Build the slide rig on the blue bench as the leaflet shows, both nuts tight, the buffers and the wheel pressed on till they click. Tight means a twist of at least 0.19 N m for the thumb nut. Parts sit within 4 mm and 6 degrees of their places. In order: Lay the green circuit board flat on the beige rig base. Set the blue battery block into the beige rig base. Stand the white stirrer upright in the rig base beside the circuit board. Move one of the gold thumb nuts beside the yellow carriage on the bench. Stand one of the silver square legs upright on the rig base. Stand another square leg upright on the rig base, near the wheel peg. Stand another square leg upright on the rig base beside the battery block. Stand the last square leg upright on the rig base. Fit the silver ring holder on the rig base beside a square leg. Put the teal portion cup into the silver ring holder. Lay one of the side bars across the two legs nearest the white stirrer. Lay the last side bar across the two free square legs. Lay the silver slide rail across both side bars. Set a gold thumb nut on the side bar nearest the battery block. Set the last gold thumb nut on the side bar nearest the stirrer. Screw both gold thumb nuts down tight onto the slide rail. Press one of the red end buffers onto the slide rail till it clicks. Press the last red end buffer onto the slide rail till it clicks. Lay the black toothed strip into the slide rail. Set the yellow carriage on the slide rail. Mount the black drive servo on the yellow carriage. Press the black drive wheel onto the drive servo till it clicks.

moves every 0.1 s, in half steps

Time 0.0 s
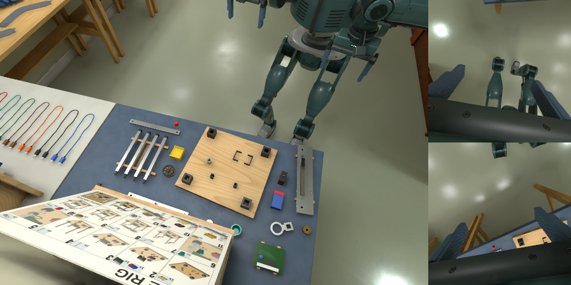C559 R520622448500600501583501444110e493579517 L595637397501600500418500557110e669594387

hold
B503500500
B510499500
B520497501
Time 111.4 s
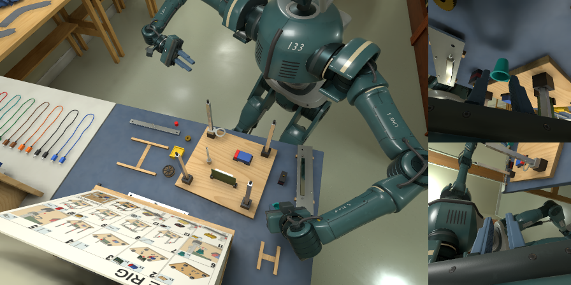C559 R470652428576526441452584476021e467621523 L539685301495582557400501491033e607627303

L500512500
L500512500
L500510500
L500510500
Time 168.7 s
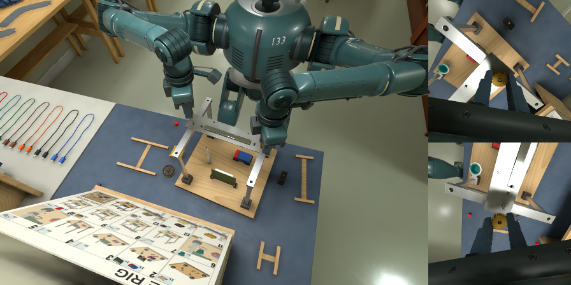C559 R475631353499600501511501401024e424588407 L526637330501600500510500400024e599589343

R507518490
hold
hold
hold
hold
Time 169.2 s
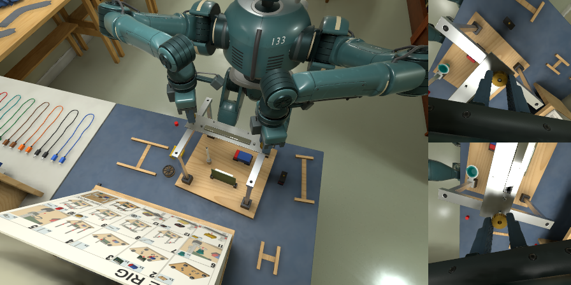C559 R476633352499600500511500401024e425589406 L526637330501600500510500400024e599589343

R500504500
R500506498500502498500
R498506498
R498506500500500498500
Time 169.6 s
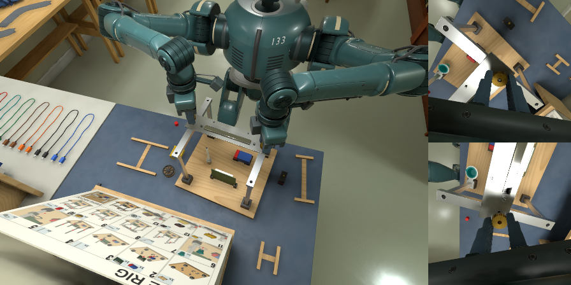C559 R475634351500600501510500401024e424590406 L526637330501600500510500400024e599589343

R498508500
R500510500
R500512500
R500512500
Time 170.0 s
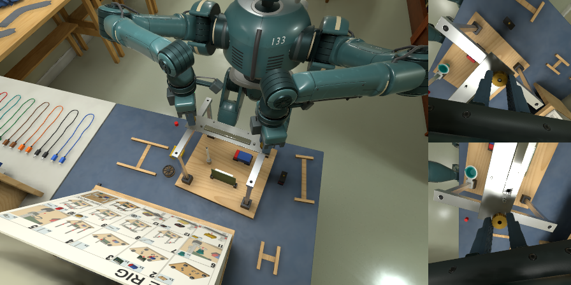C559 R475636351501600500510500401024e424591406 L526637330501600500510500400024e599589343

R500510500
R500510500
R502512500
R500510500
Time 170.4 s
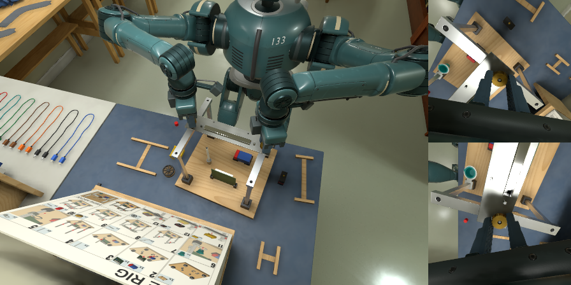C559 R476639351501600500510500401024e423592405 L526637330501600500510500400024e599589343

R500506500
R500500500
hold
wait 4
R500500500500546498500 L500500500500536500500
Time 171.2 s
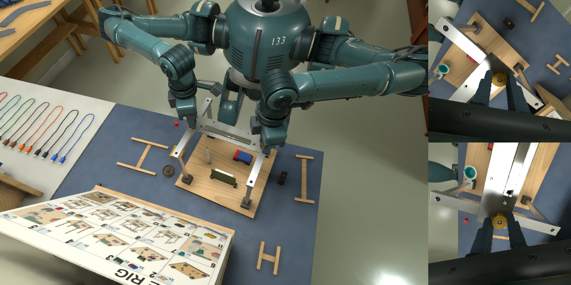C559 R476639351501600501508500400024e423592405 L526637330501600500508500400024e599589343

R500500500500594498500 L500500500500572500500
R500500500502616500500e507476510 L500500500500588500500
R500500500502614500500 L500500500500586500500
R500500500502614500500 L500500500500588500500
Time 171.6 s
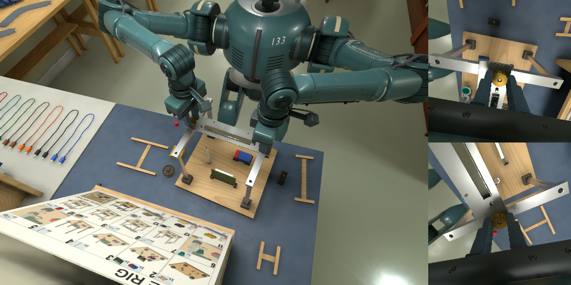C559 R475639351501600500432501426024e424588407 L526637330501600500448501415024e599593341

R500500500500614498500 L500500498500588500500
R500500500500614498500e511472513 L500500500498588500500e498510496
R500500500502616500500 L500500500498588500500
R500500500502616500500 L500500500500588500500
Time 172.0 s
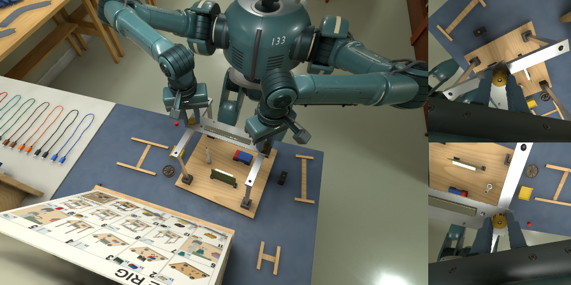C559 R475639351501600500400501501024e427582409 L526637330501600500407501463024e599596340

R500500500500614500500 L500502498500588498500
R500500500500614500500e517470511 L500500500500588498500
R500500500502616500500 L500500502500588498500
R500500500500614500500 L500502500502588500500
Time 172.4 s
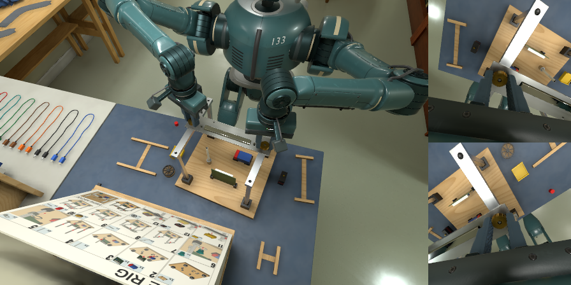C559 R475639351500600500433500574024e430577412 L526637330501600500403501526024e599599339

R500500500500616500500 L500502500502590500500e498510496
R500500500500616500500 L500502500500588498500
R502500500500614500500e531466512 L500502500500588498500
R502500500500614500500 L500502500500588498500
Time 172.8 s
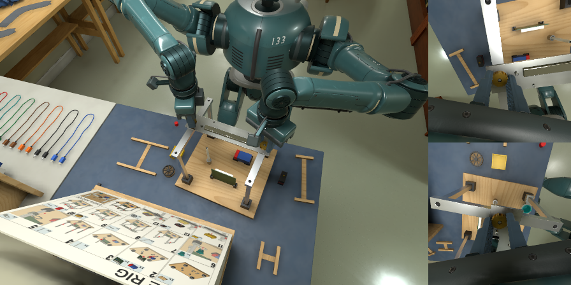C559 R475639352500600500510500599024e435571414 L526637330501600500439501579024e598601338

R500500498500608500500 L500502500500584500500
R500500498500570500500 L500502500500554500500
hold
hold
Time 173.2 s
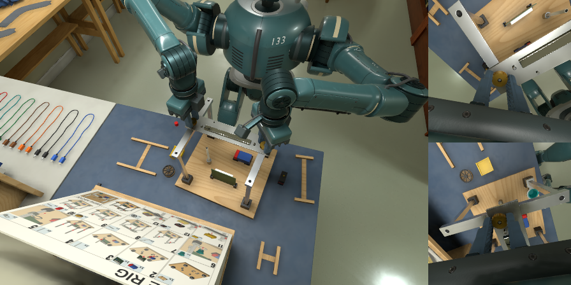C559 R475639351500600501550500587024e439567415 L526637330501600500466500594024e598603337

R500500500498500498500
hold
hold
R500500500500500500510 L500502500500500500510
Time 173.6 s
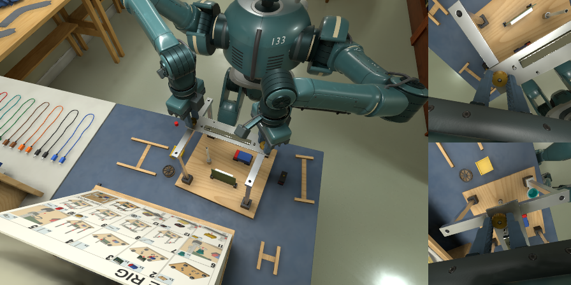C559 R475639351500600500550499587025e439567416 L526637330501600500466500594025e598603337

R500500500500500500507 L500502500500500500507
hold
hold
R500500500500492500500 L500498500500492500500
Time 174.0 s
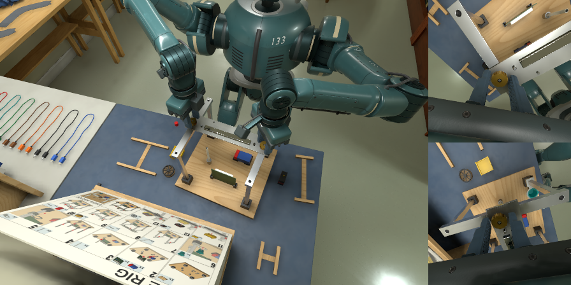C559 R475639352500600500549499587031e439567416 L526638330501600500466500594031e598604337

R500500500500454502500 L500498500500452500500
R500500500500410502500 L500500500500408500500e504482506
R498500500500388500500 L500500500500384502500
R498500500500384500500e473530489 L500498498500378502500
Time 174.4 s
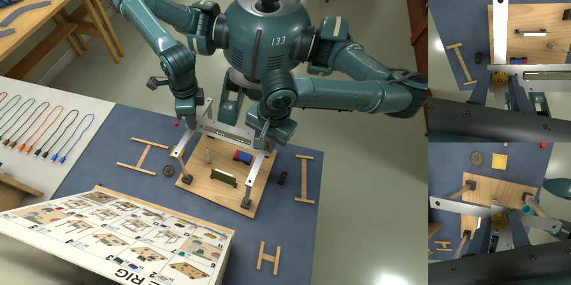C559 R475639351500600501488499599031e434571414 L526638330500600500415500553031e598601338

R500500500498384500500 L500500500500380500500
R502500500498382500500 L500500500500380500500
R500502500500384502500e481528489 L500500500500380502500e506478508
R498500500500384502500 L500498500500378502500
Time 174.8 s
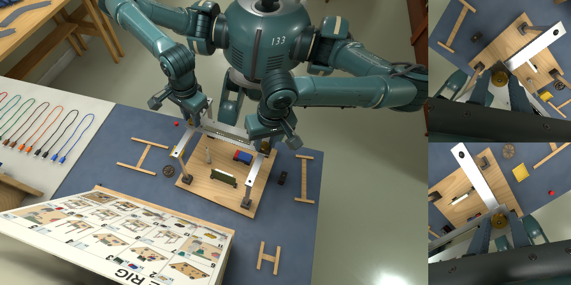C559 R475639351500600500418500557031e429577411 L526638330500600500405500469031e599597339

R500500500500384500500 L500498500500380502500
R500500500500382500500e484526491 L500500500500378500500
R500500500498382500500 L500500500500378500500e501474512
R500500500498382500500 L500500500500380500500
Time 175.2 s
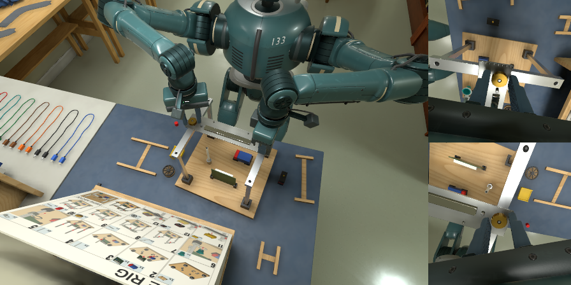C559 R475639351501600500403500476031e426583409 L526637330500600500463500407031e600593341

R500500500500382500500 L500498500498380502500
R500500498500384500500e491522490 L500500500498378502500
R500500500500382500500 L500500500500378502500
R500500502500384500500 L500500500500382500500e497472516
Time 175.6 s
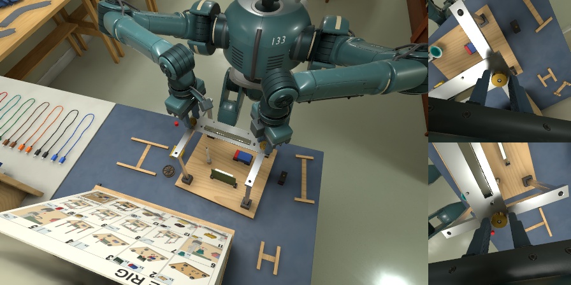C559 R475638351501600501454501411031e424588407 L526638330500600500547500412031e600588344

R500502500500384500500 L500500500500380500500
R500500500498382500500e494520492 L500498500500378502500
R500500500498382500500 L500498500500378502500
R500500500500382500500 L500500500500378500500e493470520
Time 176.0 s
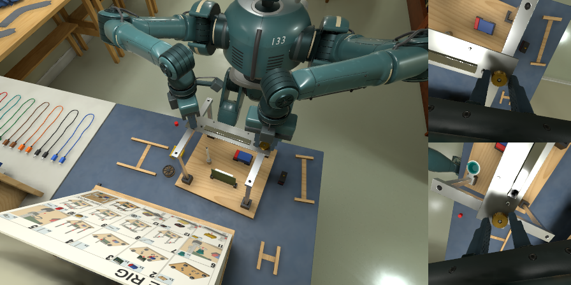C559 R475639351501600500537500407031e423593405 L526637330501600500598499480031e599582347

R500502500500382500500e499518490 L500500500500380500500
R500500500500384500500 L500498500498380502500
R500498500498382500500 L500498500498378502500
R500500500500384500500e498516492 L500500500500380500500
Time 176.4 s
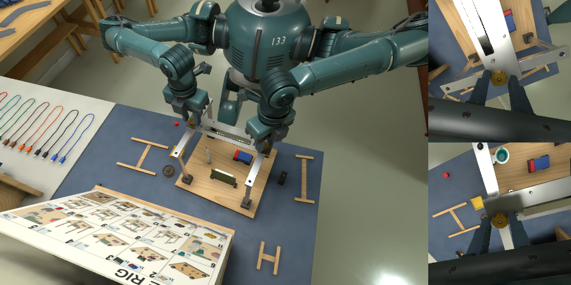C559 R476638351501600501594499466031e422598403 L526637330501600499578500563031e598576351

R498500500500382502500 L500500500502380500500
R500500500500392502469 L500500500500390502469e487470525
R502500500500430500500 L500500500500428500500
L500500500500472500500
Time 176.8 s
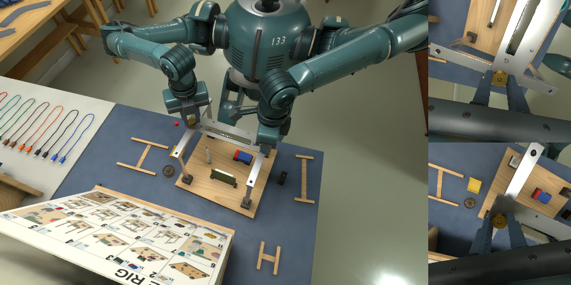C559 R475638351500600501596500528024e422601401 L526637330501600500525500597024e595571356

hold
R500500500500508500500 L502500500500508500500
R500500500500548500500 L500500500500550500500
R500500500500594500500 L500500500500594498500
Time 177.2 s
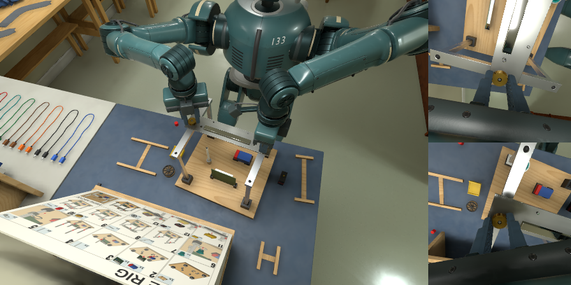C559 R475638351500600501600500505024e422600401 L526637330501600500547500588024e596572355

R500500500500618500500e501476512 L500500500500618498500
R500500500500622500500 L500500500500622500500
R500500500500622500500 L500500500500622500500
R500500500500622500500 L500500500500622498500
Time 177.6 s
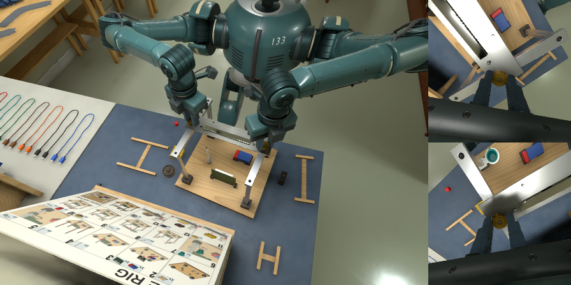C559 R475639351500600501568500426024e422596403 L526637330501600500598499521024e598578350

R500500500500624500500e503478512 L500500500500622498500e505524482
R500500500500624500500 L500500500500622498500
R500500500500622500500 L500500500500622500500
R500500500500622500500e505476512 L500500500500622500500
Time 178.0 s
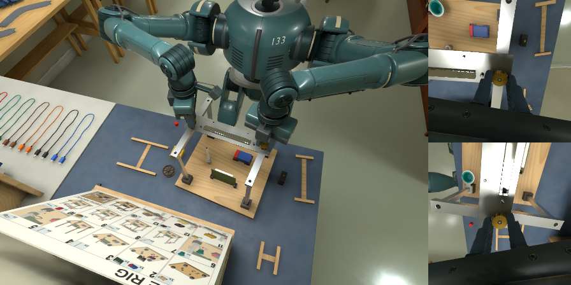C559 R475639351501600500484501401024e423592405 L526637330500600500577500436024e599584346

R500500500500622500500 L500500500500622500500
R502500500500622498500 L500500500500622498500e501522488
R500500500500622498500 L500502498500622498500
R500500500502622500500e511472511 L498502500500622500500
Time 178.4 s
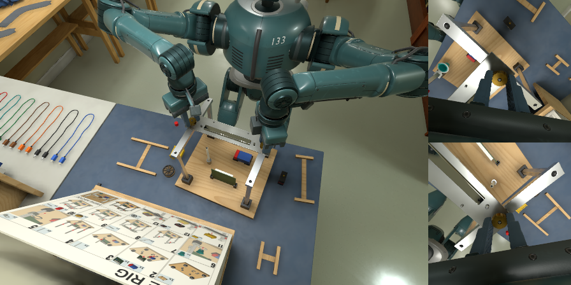C559 R475639351501600500414501449024e424587408 L526637330501600500500500400024e600590343

R500500500502624500500 L500502500500622500500
R502500500502624500500 L500502500500624500500
R500500500500622500500e515470513 L500502500498622500500e500518492
R500500500500622500500 L500502500498622500500
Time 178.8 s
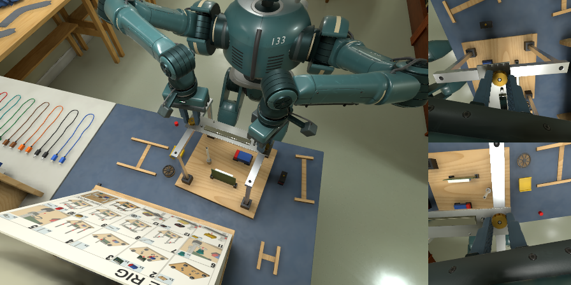C559 R475639351500600500406500535024e427581410 L526637330500600500422501437024e600595340

R500500500500624498500 L500502500498624500500
R500500498500622498500e521470513 L500502498500622500500
R500500500502622500500 L500502500500622498500
R502500500502622500500 L500502500500622498500e496516494
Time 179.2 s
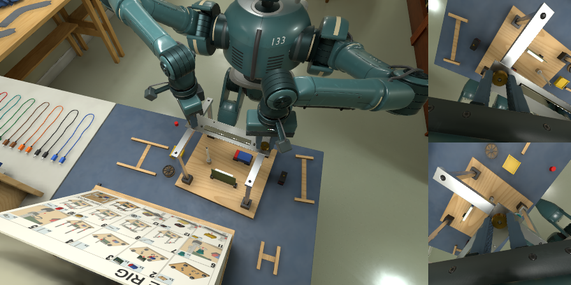C559 R475639351500600501468499595024e432574413 L526637330501600500402501520024e599599339

R500500500500624500500 L500502500500624498500
R500500500500622500500 L500502500500624498500
R500500500500622500500 L500502500500622500500
R502500498500616498500e537468512 L500502500500614500500e496512496
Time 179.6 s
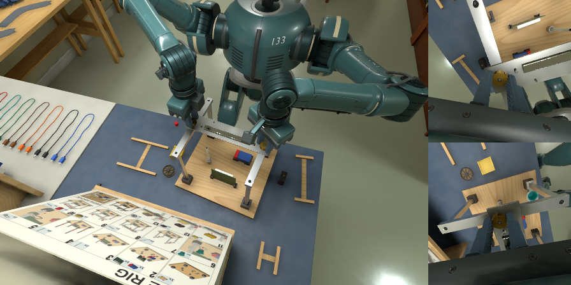C559 R475639352500600501554499584024e438568415 L526637330501600500454500589024e598603337

R502500498500574498500 L500502500500574498500
R500500500500528500500
L498502500500506500500
L500502500
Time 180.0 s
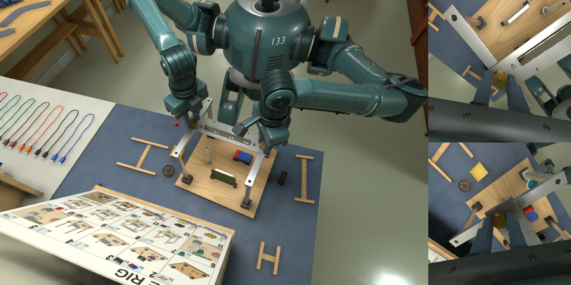C559 R475639352500600501571499571024e441565416 L526637330501600500475500597024e597604337

hold
R500500498500500500510 L500502500500498500510
R500500500500500500507 L500502500500498500507
R500500500 L500500500500500500500
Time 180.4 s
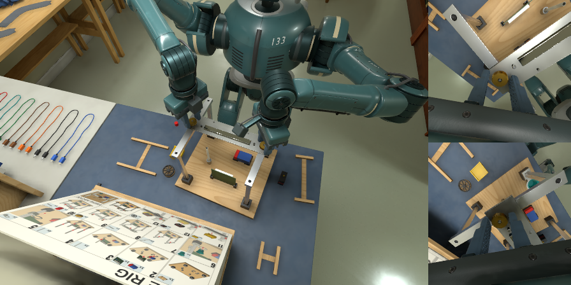C559 R475639351500600501571499571031e441565416 L526638330501600500474500597031e598604337

hold
R500500500500492500500 L500500500500492500500
R500500500500450500500 L500500500500450500500
R500500500500406500500 L500500500498406500500
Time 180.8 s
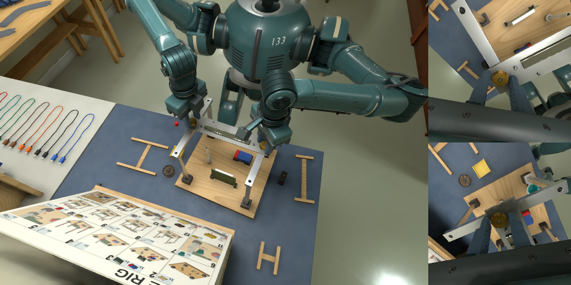C559 R476639351500600501552499586031e440566416 L526638330501600500452500588031e598603337

R498500500498382500500 L500498500498382502500e506480506
R498500500500380500500 L500500500500380502500
R500500500500378500500 L500500500500378502500
R500500500500378500500 L500500498500376500500e502478508
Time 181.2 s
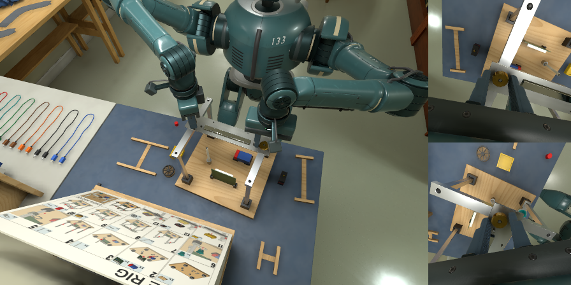C559 R475639351500600501468499595031e433573413 L526638330501600500402501520031e599600338

R500500500500380500500e478528491 L500498500500378500500
R500500500500378500500 L500498500498376500500
R500500500500378500500 L500500500498378502500
R500502500500380500500e485526489 L500500500500378502500
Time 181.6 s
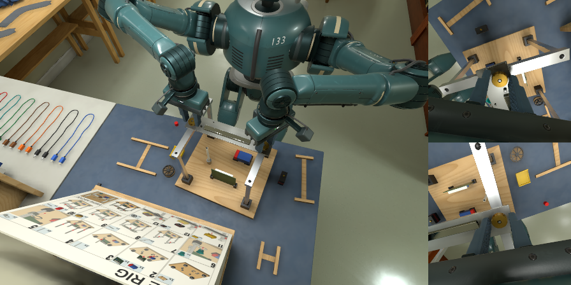C559 R475639351500600501406499535031e428580410 L526638330501600500423501436031e599595340

R500500500500378500500 L500500500500376502500
R500500500500378498500 L500498500500376500500e501474512
R498500500500378498500 L500500500500378500500
R500500500500378500500e491524490 L500500500498378500500
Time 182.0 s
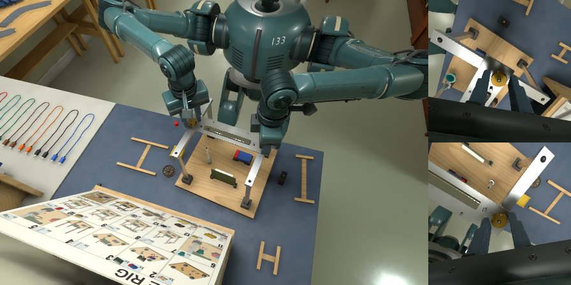C559 R475639351500600501413501451031e425586408 L526637330501600500501500400031e599591342

R500500500500378500500 L500500500498378500500
R500500500500376500500 L500498500498376502500e499470516
R500502500500378500500 L500500500500378502500
R500500500500378500500e494518494 L500500500500376502500
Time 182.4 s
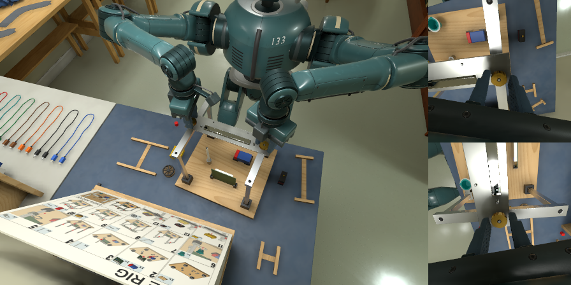C559 R475639351499600501484501401031e424591405 L526638330501600500579499438031e599585345

R500500502500378500500 L500500500500376500500
R500500500500378498500 L500498500500378500500e495468520
R500500500500376498500 L500498500498378500500
R500500500500378500500e496518492 L500500500498378500500
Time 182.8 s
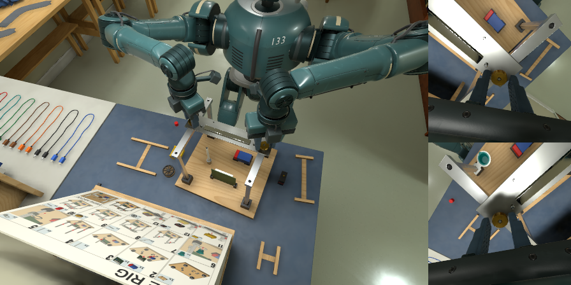C559 R475638351500600501566500425031e423595404 L526637330501600500598499522031e598579349

R500500500500378500500 L500500500500378500500
R500500500500378500500 L500500500500376502500
R500500500500378500500e498518492 L500498500498376502500
R500500500500386500469 L500500500498386500469e487466527
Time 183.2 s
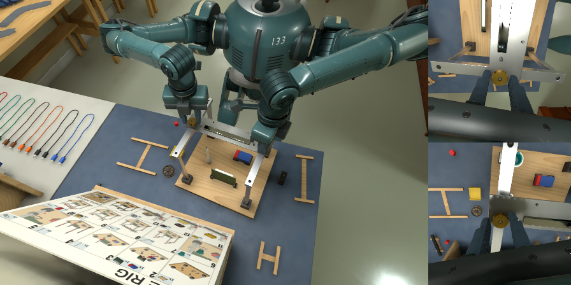C559 R475638351500600501600500503031e422599402 L526637330501600500544500590031e597574353

R500500500500426500500 L500500500500426500500
R500500500500472500500
hold
R500500500500508500500 L500500500500508500500
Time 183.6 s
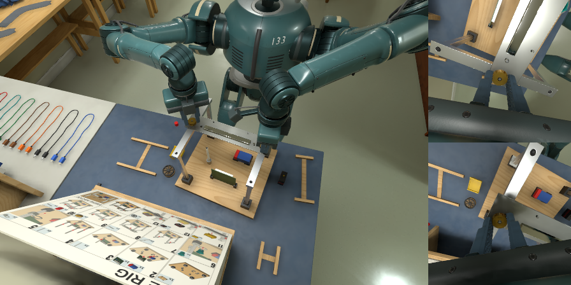C559 R475638351500600501597500525024e422601401 L526637330501600500524500597024e595571355

R500500500500550500500 L500500500500550500500
R500500500500596500500 L500500500500594498500
R500500498500618500500e504480508 L500500500502616498500
R500500500500622500500 L500500500502622498500
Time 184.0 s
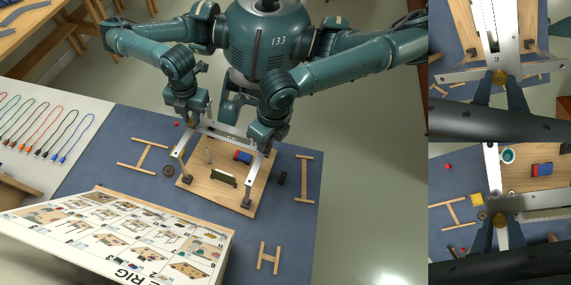C559 R475638351500600501591500458024e422598402 L526637330501600500579499561024e597575352

R500500500500622500500 L500500500502622500500
R500500500500622500500e504478508 L500500500502622500500e507526480
R500500500500624500500 L500500502502624498500
R500500502500622500500 L500500502500622498500
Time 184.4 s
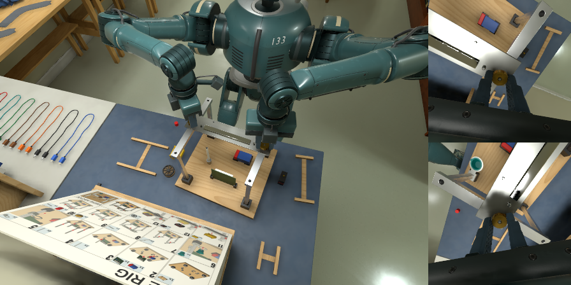C559 R475638351500600501525501403024e423594404 L526637330501600500597499476024e599581347

R500500500500624500500e507476510 L500500500500624500500
R500500500502622500500 L502500500502622500500
R500500500502622500500 L502500500500622498500e503522488
R500500500500624500500 L500500498500622500500
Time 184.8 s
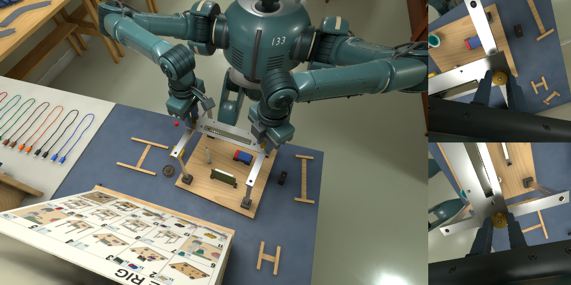C559 R475639351500600501441501419024e424589406 L526637330501600500544500410024e599587344

R500500500502624500500e511472511 L500500500500624500500
R500500500502622500500 L500500500500622500500
R500500500502622500500 L500502500500622498500
R500500502500622500500 L500502498500622498500e499518490
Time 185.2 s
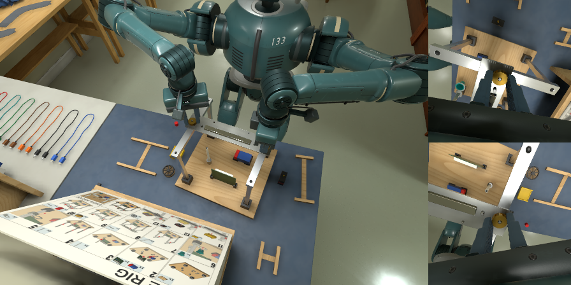C559 R475639351500600501400501495024e426584408 L526637330501600501458501409024e599593341

R500500500500622500500 L500502498500622500500
R500500500502622502500e517468511 L500502500500622500500
R500500500502624502500 L500502500500624500500
R500500500500622500500 L500502500500624500500
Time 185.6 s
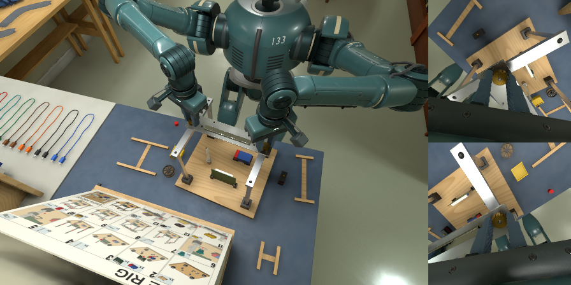C559 R475639351500600501433499574024e429578411 L526637330501600500403501476024e599597339

R502500500500622500500e523468513 L500502500500622500500
R502500498500622500500 L500502500500622498500
R502500498500622500500 L500502500500622498500e496512496
R500500500500622500500 L498502500500622500500
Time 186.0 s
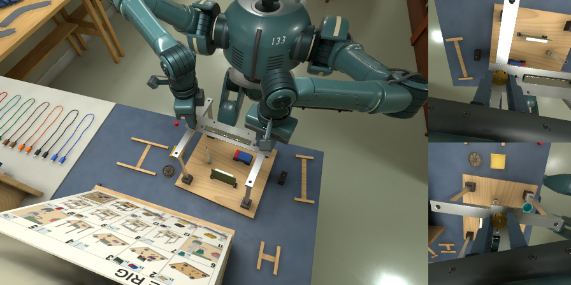C559 R475639351500600501515499599024e434571414 L526637330501600500420501560024e598601338

R500500500500624500500 L498502500502624500500
R500500500500616500500 L500502500502616498500
R500500500500572500500 L500502500500572498500
R500500500500528500500 L500502502500528500500
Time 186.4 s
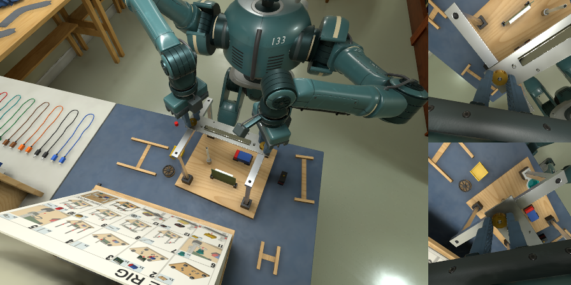C559 R475639352500600500573500569024e440566416 L526637330501600500473500596024e597604337

hold
hold
R500500498500498498510 L498502500500498500510
R500500500500498498507 L498502500500498500507
